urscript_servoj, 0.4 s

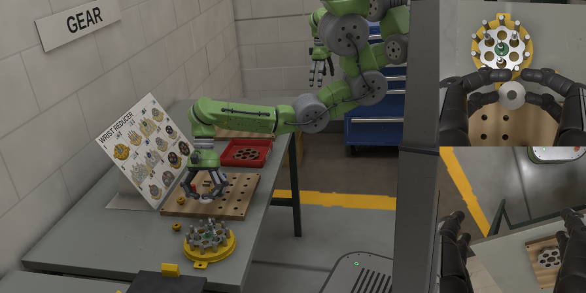R joints 31 -37 92 63 106 164 -15, 376 -372 144, 0 0 -100, 0 100 0, 126, tips 18 -74 147, 18 74 147, -18 74 147, -18 -74 147. L joints 36 -21 77 50 115 117 -62, 371 547 87, -14 44 -88, 95 30 0, 9, tips 19 16 128, 18 -9 126, -18 -26 131, -18 25 131. Torso joints 770. Base. Camera -321 1328 761, 55 -71 -44, -82 -55 -14
servoj([0.5355, -0.6463, 1.6004, 1.1057, 1.8476, 2.8613, -0.2596]) # right
rq_move(0) # right
set_thumb([0.018, -0.074, 0.147]) # right
set_index([0.018, 0.074, 0.147]) # right
set_middle([-0.018, 0.074, 0.147]) # right
set_ring([-0.018, -0.074, 0.147]) # right
servoj([0.6315, -0.3696, 1.3400, 0.8667, 1.9996, 2.0399, -1.0901]) # left
rq_move(237) # left
set_thumb([0.019, 0.016, 0.128]) # left
set_index([0.018, -0.009, 0.126]) # left
set_middle([-0.018, -0.026, 0.131]) # left
set_ring([-0.018, 0.025, 0.131]) # left
set_torso([0.770])
set_base([0.000, 0.000, 0.0000])

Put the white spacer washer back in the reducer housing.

servoj([0.8300, -0.3007, 1.2743, 0.8521, 2.1093, 1.9034, -1.1878]) # left
set_thumb([0.019, 0.017, 0.128]) # left
set_middle([-0.018, -0.015, 0.126]) # left
set_ring([-0.018, 0.013, 0.126]) # left
set_base([0.000, 0.000, 0.0002])
